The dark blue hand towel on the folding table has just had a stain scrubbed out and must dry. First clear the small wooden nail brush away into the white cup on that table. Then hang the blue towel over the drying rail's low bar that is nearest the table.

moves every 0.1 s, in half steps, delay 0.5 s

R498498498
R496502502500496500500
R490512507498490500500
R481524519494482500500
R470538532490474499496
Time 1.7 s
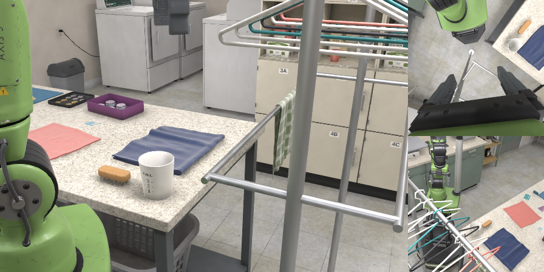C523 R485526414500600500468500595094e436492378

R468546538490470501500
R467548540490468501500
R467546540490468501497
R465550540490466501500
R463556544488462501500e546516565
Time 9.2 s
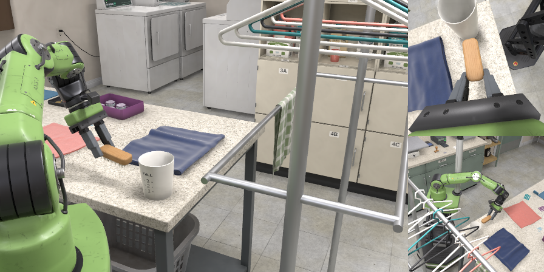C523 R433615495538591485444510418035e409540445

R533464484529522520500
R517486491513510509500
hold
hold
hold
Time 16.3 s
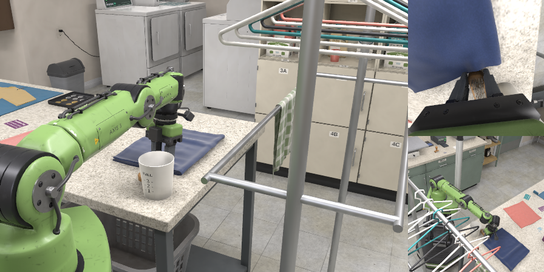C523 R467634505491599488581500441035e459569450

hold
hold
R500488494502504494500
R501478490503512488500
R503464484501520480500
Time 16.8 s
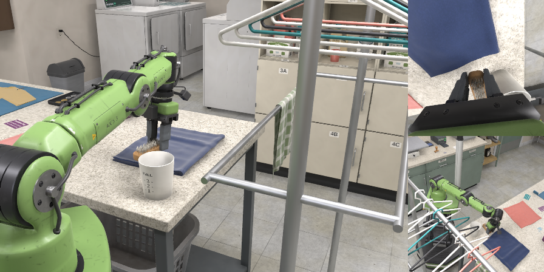C523 R465620507491599489581500441035e457564451

R505452480502528472500
R505440478502536466500
R508432474504540460500e442436490
R508430472505542458500e434448492
R508434472503544458500e432462492
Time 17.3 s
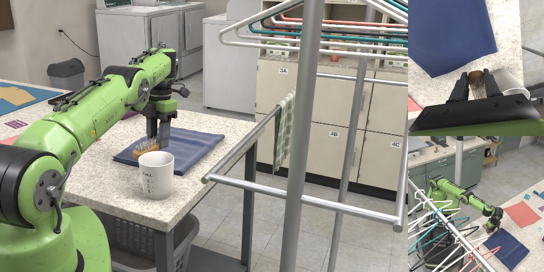C523 R465617506497599490577496436035e456556449

R508444468503544456500e432478496
R508456464503542456500e432490498
R508470460503542456500e432500500
R507480458503544456500e436512502
R505486456503544456500
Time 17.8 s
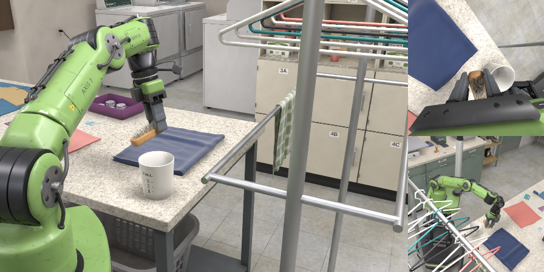C523 R468601501527596488545477414035e440538447

R505490454501542456500
R505488454501542456500
R503488454503544458500
R501490454503544458500
R501490454503542458500
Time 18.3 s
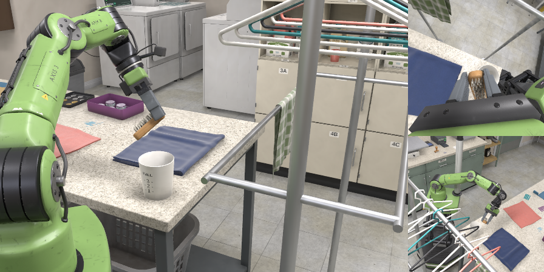C523 R470593493553581476501471404035e425537446

R500490460502538462500
R500490464502532468500
R500492474501522476500
R499494482501514486500
R499496490498508494500
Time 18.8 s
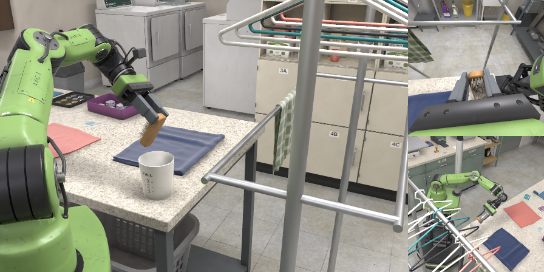C523 R471590480566556450449485415035e414547449

hold
hold
hold
hold
hold
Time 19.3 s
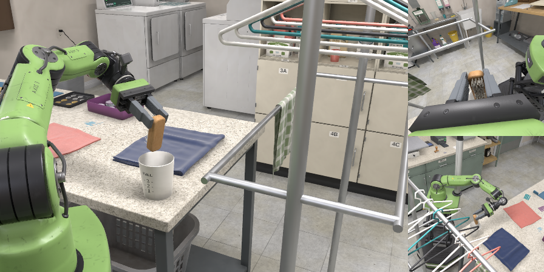C523 R471588473564541436429500429035e414553450

R500498496
hold
hold
R500498498
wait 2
R500510496
R500528496
R498552496
R498570498
R500574498
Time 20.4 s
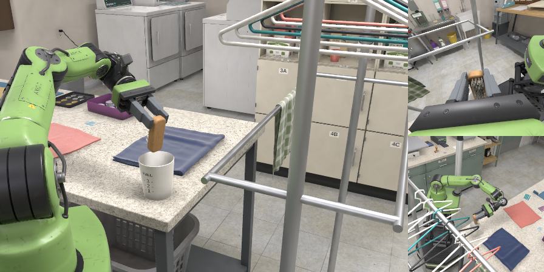C523 R471588474564541435429499430035e415553451

R500566498502500500500
R498554496
R498542496
R498528496
R500516498500500500510
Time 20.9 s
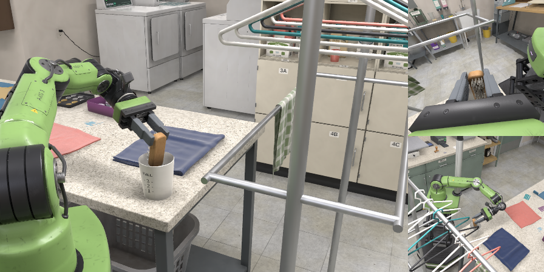C523 R471603474564540435429499430035e415561452

R500506498500500500507
hold
hold
hold
hold
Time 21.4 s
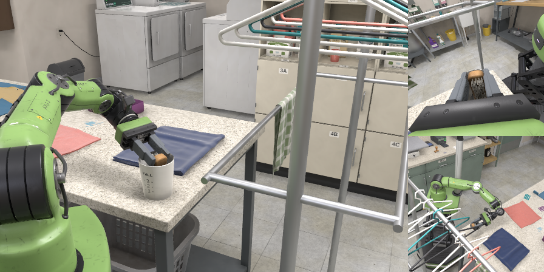C523 R471614474564541435429500430035e416567453

hold
hold
hold
R498486498
R496476500
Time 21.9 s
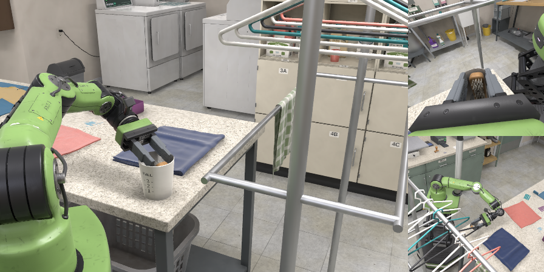C523 R471615474564541435429500430042e416567453

R494464504504502500500
R492454507508504500505
R491456513516510503500
R489464523526516506511
R488480531536524506500
R486494535544528509510
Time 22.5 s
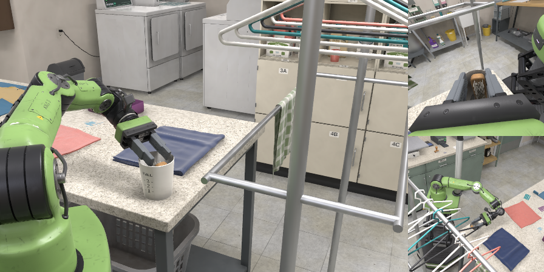C523 R471612474564541435429500430042e416566453

R486500539548530509500
R483500543550530509506
R485504543550530509500
R485506543550532509504
R485516543550530509500
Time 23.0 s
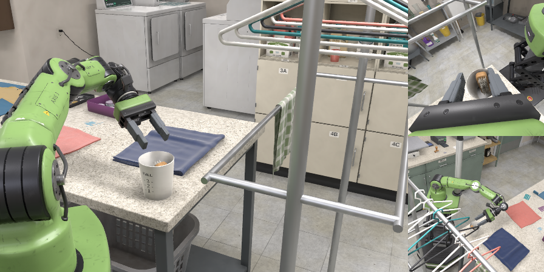C523 R468603480555555437421510440053e423560454

R483524545550530509500
R483536543550530509500e497450486
R485546543550530509500e509448485
R483550543550530509500e525452484
R485552545550530509500e543460483
